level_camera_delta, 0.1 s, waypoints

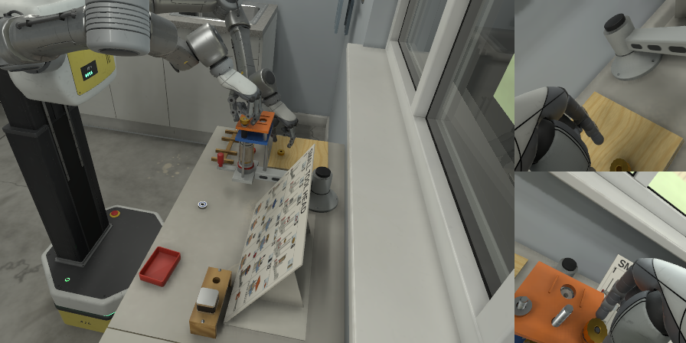R -6 526 924, 0 100 2, 93 1 -37, 19, tips 14 26 134, 17 75 135, 7 47 80, -11 43 71. L 134 745 1151, 0 100 0, -86 0 51, 28, tips 14 -20 134, 17 -81 135, 7 -47 80, -11 -44 71. Base. Camera 816, 3 61 79, 100 -5 0

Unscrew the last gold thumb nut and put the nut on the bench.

R500500501498593501499t501501499i500500500m500500500r500500500 L500500500500500500501t500500500m500500499r500500499 B500500500
